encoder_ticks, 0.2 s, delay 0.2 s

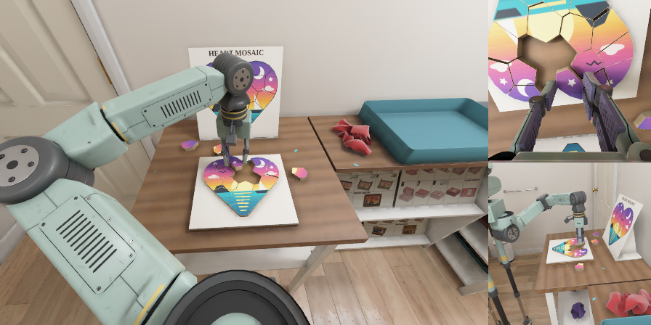R joints -57 104 75 114 71 98 129, 649 -20 913, 0 0 -100, 17 99 0, 39. Torso joints 585. Base. Head -5 46. Camera 236 -7 1316, 69 -6 -72, -9 -100 0
1401,3228,2898,3347,2858,3162,3518,39,585,0,0,2048,1989,2570

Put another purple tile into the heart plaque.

1401,3225,2900,3347,2861,3161,3524,35,585,0,0,2048,1988,2570
